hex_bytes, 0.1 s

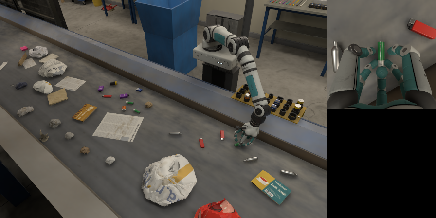R 392 1162 954, -32 94 -8, 60 27 75, 32, tips 0 -37 147, 35 -11 147, 9 10 147, 13 -17 93, -15 -6 149. Base. Camera 1189, -6 66 75, 100 8 0

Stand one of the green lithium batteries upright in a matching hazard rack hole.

8107E97E078283697DE4F800800800800800800800800800800800800800800800800800800
